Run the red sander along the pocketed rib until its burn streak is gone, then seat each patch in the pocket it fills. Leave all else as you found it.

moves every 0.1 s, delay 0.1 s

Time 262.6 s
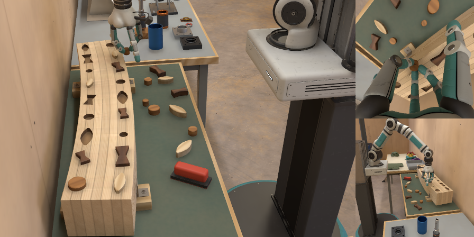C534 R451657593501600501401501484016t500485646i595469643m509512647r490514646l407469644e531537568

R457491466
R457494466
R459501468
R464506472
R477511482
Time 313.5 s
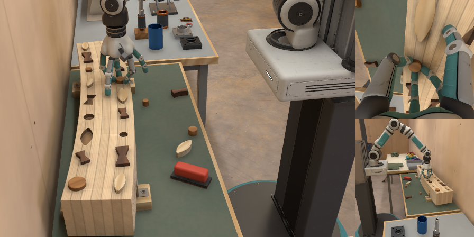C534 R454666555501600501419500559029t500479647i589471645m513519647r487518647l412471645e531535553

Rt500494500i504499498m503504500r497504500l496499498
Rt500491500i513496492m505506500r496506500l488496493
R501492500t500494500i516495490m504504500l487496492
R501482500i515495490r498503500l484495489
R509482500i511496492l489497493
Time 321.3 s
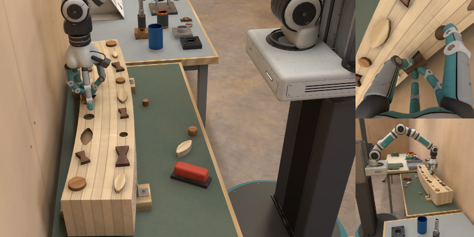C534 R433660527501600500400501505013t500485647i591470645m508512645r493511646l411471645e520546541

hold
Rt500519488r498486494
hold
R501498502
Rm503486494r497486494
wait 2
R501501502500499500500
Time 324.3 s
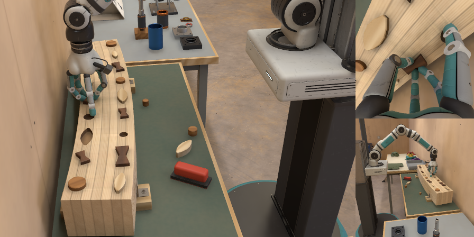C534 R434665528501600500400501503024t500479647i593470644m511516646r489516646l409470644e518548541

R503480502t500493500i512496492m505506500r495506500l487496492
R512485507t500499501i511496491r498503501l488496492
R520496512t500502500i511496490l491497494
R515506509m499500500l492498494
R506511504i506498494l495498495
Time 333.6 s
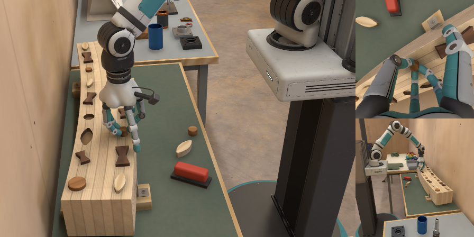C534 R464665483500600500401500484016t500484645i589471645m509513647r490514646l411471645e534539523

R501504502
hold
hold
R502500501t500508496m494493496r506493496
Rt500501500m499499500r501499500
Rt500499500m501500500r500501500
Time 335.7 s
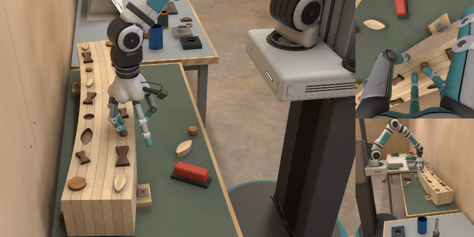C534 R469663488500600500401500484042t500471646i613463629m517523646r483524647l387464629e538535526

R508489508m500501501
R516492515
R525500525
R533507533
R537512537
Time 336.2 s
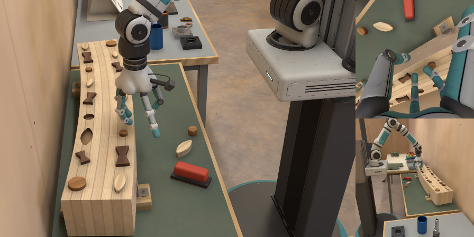C534 R477661496500600500401500484043t500471646i613463629m517524647r483524647l387464629e545529532

R537515538
R536518538
R535519538
R534521538
R533523538
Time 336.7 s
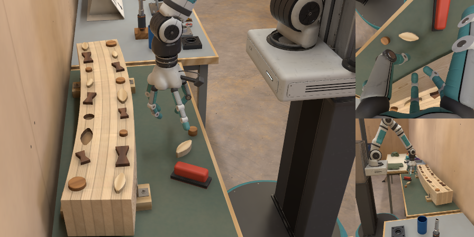C534 R496670516500600500401500484043t500471646i613463629m517524647r483524647l387464629e551525539

R531527537
R529531534
R523535528
R517536520
R510529511
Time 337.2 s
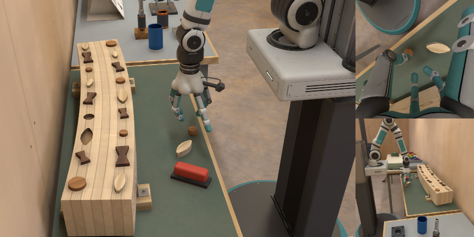C534 R510685532500600500401500484043t500471646i613463629m517524647r483524647l387464629e544527541

R504519505
R501508502
R501502501
hold
hold
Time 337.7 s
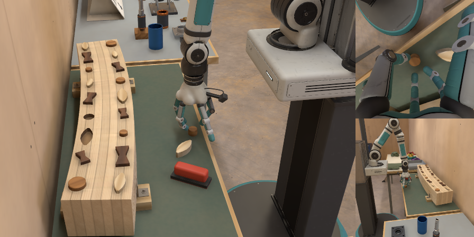C534 R512695535500600500401500484043t500471646i613463629m517524647r483524647l387464629e535533540

R501506501t500502500m498498500r501498500
R502513501t500505500m497495500r503495500
R502513501m496495500
R501507500t500505500m496495499r504495499
R501502501t500505500m496495499r504495499
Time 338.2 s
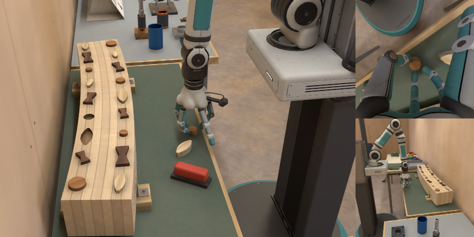C534 R512699535500600500401500484034t500475647i613463629m514520647r485520647l387464629e530537539

R501500501t500505500m497495500
Rt500505500m497496500r503496500
Rt500504498i499500501m498497498r502498499
Rt500510494i496501504m495492494r505493495l503501502
R501499501t500516490i494502505m492488491r509489492l506502505
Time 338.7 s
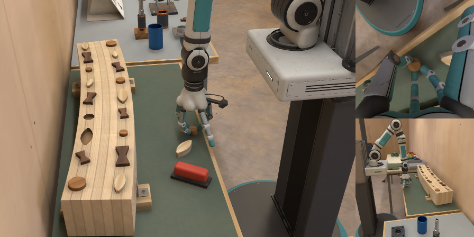C534 R512699535500600500401500484026t500479647i613463629m512517647r487517647l387464629e530537539

R500494501t500517490i494502505m491487491r509488492l506502505
R499486500t500516491i494502505m491488492l506502505
R493475498i494502505l506502505
R486466496i494502505l506502505
R478461494i494502504l506502504
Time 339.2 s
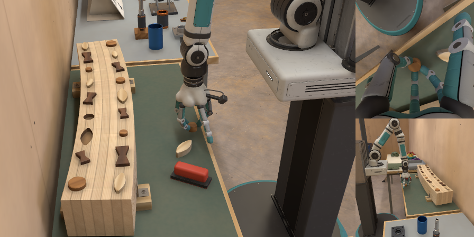C534 R510692534500600500401500484024t500480646i604466637m511516646r488516646l396467637e539530541

R471461493l507502504
R466463491
R463466490i496502503l506502504
R461468488i494502503l507502504
R460470487
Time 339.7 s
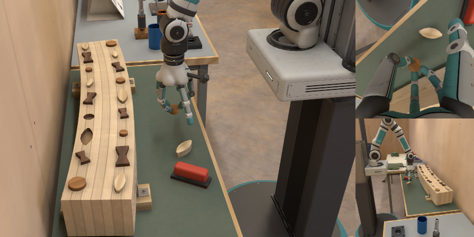C534 R495674530500600500401500485024t500480646i598468641m511516646r488516646l404469642e548525543

R459473486i498501501l502500501
R458477485i497501501l501500500
R456480483i496501502l501500500
R456482482500500500500
R456485480
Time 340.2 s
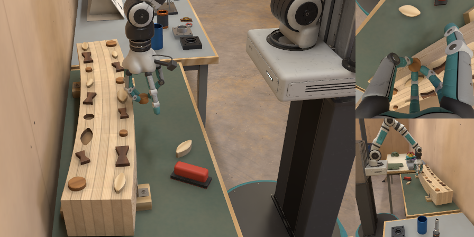C534 R470660520500600500401500484024t500480646i591471645m511516646r488516646l410471645e541529540

R456488479
R455492479
R456495479
R459501480
R465507483
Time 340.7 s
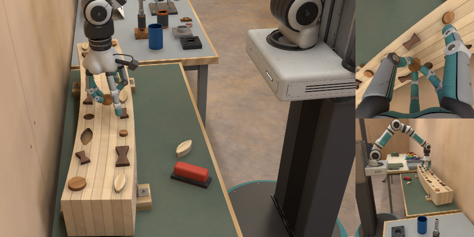C534 R446655508501600501401501484024t500480646i589471645m511516646r488516646l410471645e527541534

R479511490
R491510496
R498505500
hold
hold
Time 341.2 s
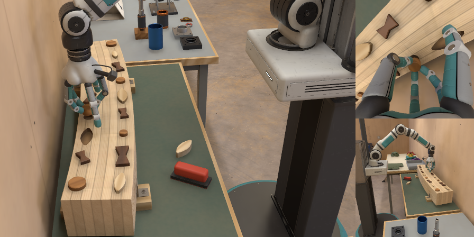C534 R437660504500600500401501484024t500480646i589471645m511516646r488516646l410471645e522547531

hold
R501500501
R501502502
R502504503
R501504503
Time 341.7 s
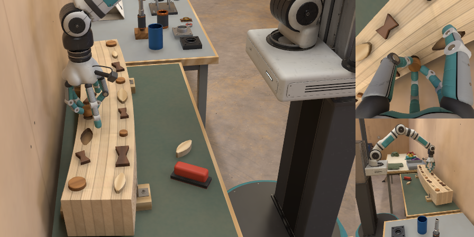C534 R437661504500600500401500484024t500480646i589471645m511516646r488516646l410471645e521547531

R501504502
R501504502
R501504501
R501504501
R501504501
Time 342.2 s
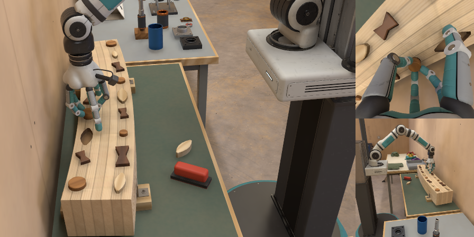C534 R437664505500600500401500484024t500480646i589471645m511516646r488516646l410471645e520548531

R501504501
R501504501
R501504501
hold
hold
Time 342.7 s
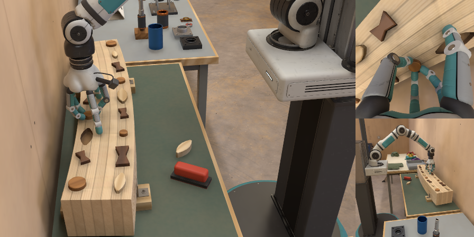C534 R437666505500600500401500484024t500480646i589471645m511516646r488516646l410471645e520549531

R501500501t500511495m494491495r506492495l501500500
Rt500503499m498497499r502498499l501500500
Rt500499500m500501500r500501500l499500500
R501500501m500501500l499500500
Rt500499500m501501500r500501500
Rr499501500
Rt500497500m502503500r498503500
R501498501t500492500i509497495m505507500r495507500l492497495
R501488501t500486500i513496492m509511500r492511500l487496492
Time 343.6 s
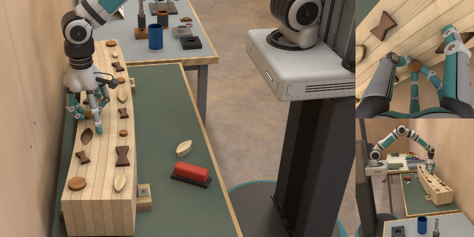C534 R437666505500600500401500484030t500477646i589471645m513519646r486519646l410471645e520549531

R503479500t500489500i516495490m507508500r494508500l485495490
R515484493t500496500i513496491m504504500r497504500l488496492
R526496487i510497492l491497493
R520506489i508498494l493498494
R508510496l495498495
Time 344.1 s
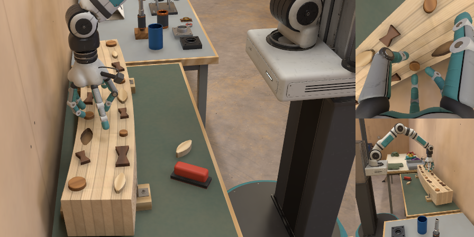C534 R444661501500600500401500484052t500466646i608465633m520527646r480527646l392465633e525544530

R501508501i503499497l496499497
R500502502
R501495502r500500501
R502489502
R508483503500501500500m499500501r500500501
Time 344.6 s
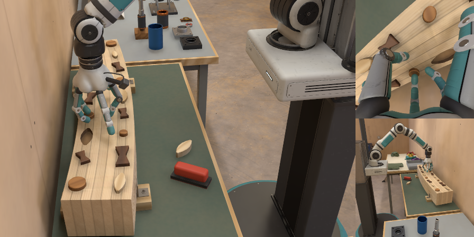C534 R445662500500600500401500484051t500467646i612464629m520527646r480527646l387463629e525543530

R516479504500503500500
R529479507500508500500
R539483509500513500500
R546495510500516500500
R547508510500518500500
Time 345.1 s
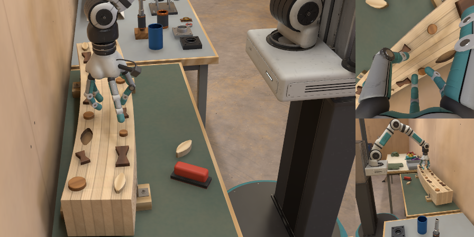C534 R458653503499600500400499499051t500467646i612464629m519527647r480527647l387463629e539532534

R545519510500518499500
R543524509500518499500
R542527509500517500500
R541528509500517500500
R540530508500518500500
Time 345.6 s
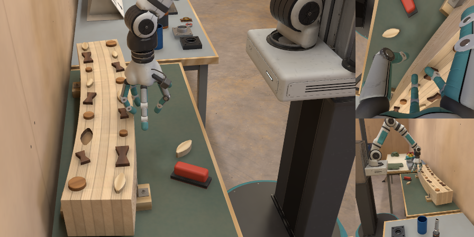C534 R482665508500600501405500532051t500467646i612464629m519527647r480527647l387463629e546528535

R538533508500518500500
R536535508499517500500
R533536507499517500500
R527536506500515500500
R520534505500511500500
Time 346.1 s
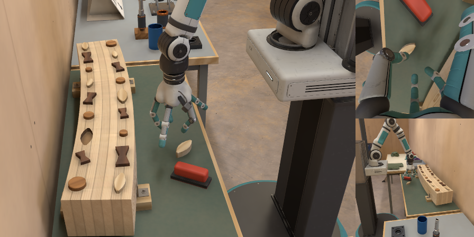C534 R499682511500600500419500558051t500467646i612464629m519527647r480527647l387463629e543530532

R511526503500506500500
R505516502
R502507501
hold
hold
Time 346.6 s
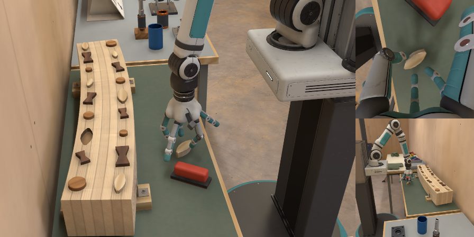C534 R505695512500600501425500567051t500467646i612464629m519527647r480527647l387463629e535536527

hold
R500507501t500503501m498496500r503497500
R500514501t500504501m497495500r503495500
R501513501t500505500m497495500r503495500
R501507500t500506500m496495500r503495500
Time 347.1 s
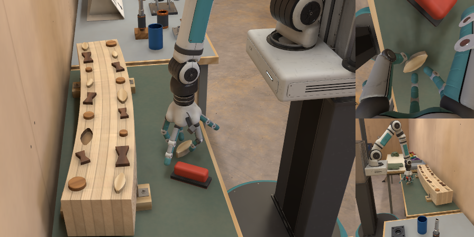C534 R505699512500600501425500567043t500470647i612464629m517523647r483523647l387463629e532539526

Rt500506500m496495500r504495500
R500500501t500506500m496495500r504495500
Rt500506499m496495499r504495499
Rt500501499m496495499r501499499
Rt500505498i500500501m498496498r503496498
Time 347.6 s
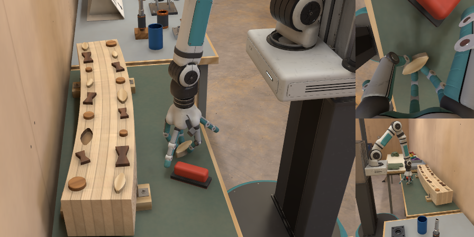C534 R505700512500600501425500567031t500476647i612464629m513518647r486519647l387463629e531540525

R501498501t500512494i498501502m495492495r506491495l503501503
R501493501t500519490i495502505m492488492r509487492l506502505
R499485500t500519490i494502505m491487492r509487492l507502506
R494474497500497500500i494502505m492487492l506502505
R488463494500493500500i494502505l506502505
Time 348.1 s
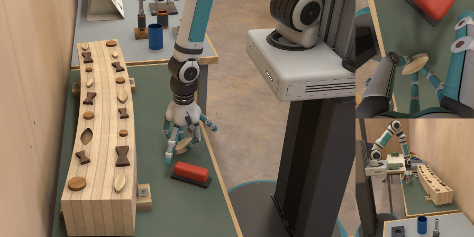C534 R503694511500600501424500565028t500477646i607466634m511518646r488518646l394465635e536536527

R481457491500489500500i494502505l506502505
R475456488500487500500i494502504r508487493l506502504
R471458485500486499500i494502504l503501502
R469461484500486499500i493502504m493486493l502501501
R466463483500486500500i493502504m493486492l504501502
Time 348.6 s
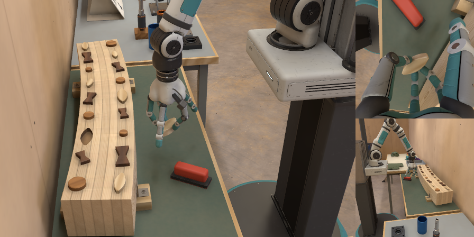C534 R490672504500600501411500546028t500477646i598468640m511517646r487518646l400468640e545529532

R464466483500486500500i493502504
R461470481500486500500i494502503m493486492l505501503
R458476480499486500500r507487492l505502503
R456482480499486500500
R454488480500487500500
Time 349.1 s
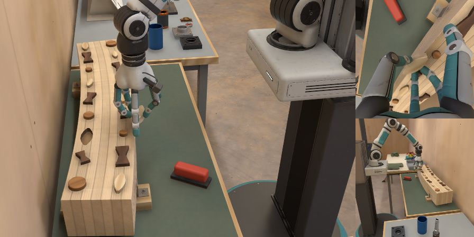C534 R468657493501600500402501521028t500477646i590471645m512517646r488518646l407470644e540532529

R453495479500487500500
R453500479500486501500
R456504481500488501500
R462506483499491501500
R474508489499495501500i499500501m494486492r506487493l501500500
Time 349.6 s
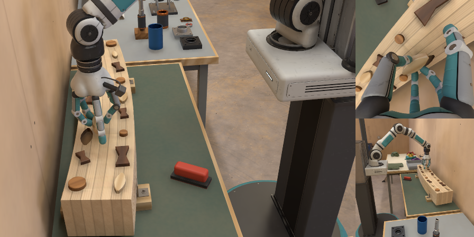C534 R443658482501600501400501499028t500477646i590471645m512517646r488518646l408470644e524548522

R486507495
R495504499
Ri499500500l502500501
hold
hold
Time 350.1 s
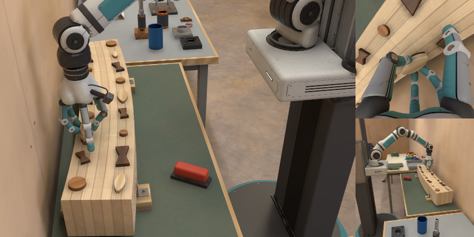C534 R439660481500600500400500497028t500477647i589471645m512517646r487517646l411471645e522552521

R501500502
R501502503
R501503503500501500500
R501504502
R501504502m495485492r505486493
R501504502
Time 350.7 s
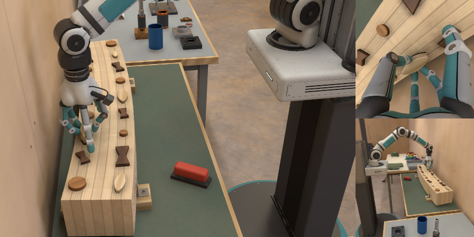C534 R439662481500600500400500498028t500477647i589471645m512517646r487517646l411471645e521552521

R501504501
R501504501
R501504501
R501505501
R501505501
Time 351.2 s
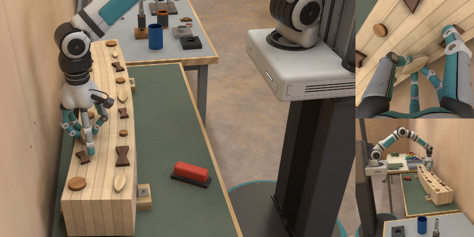C534 R439665481500600500400500498028t500477647i589471645m512517646r487517646l411471645e520554520

R501502501
hold
hold
Rt500512494m497490495r504491496
R501499501t500503499m499498499r501498499
Rt500499500m500501500r499500500
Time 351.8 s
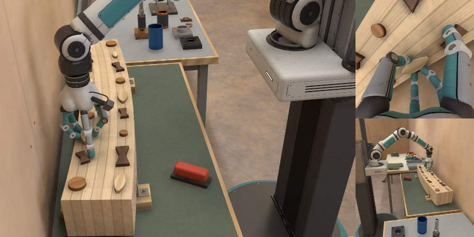C534 R439666481500600500400500498028t500477647i589471645m512517646r487517646l411471645e520554520

Rr499500500
R502499501t500499500m501500500r499500500
Rt500499500m501500500
Rt500496499m503502499r498503499
R501497501t500492499i510497495m507507499r495507499l490497495
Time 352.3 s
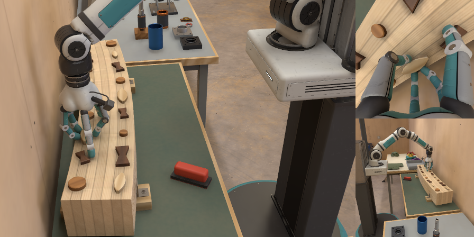C534 R439666481500600500400500498032t500475647i589471645m512519647r486519647l411471645e520554520

R501488501t500489500i513496492m509510500r493510500l487496492
R503480503t500489500i516495490m508510500r493510500l487496492
R516485511t500494501i513496491m505507501l489497492
R528496518t500498500i511496491r498503500l488496491
R522506515i507498494l491497492
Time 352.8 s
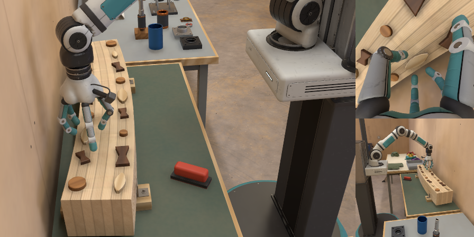C534 R444661484500600500400500498060t500462647i607465634m522530646r478530646l396466636e525546523

R508510507
R500508501i503499498l497499497
R500502500
R502496501
R504490502
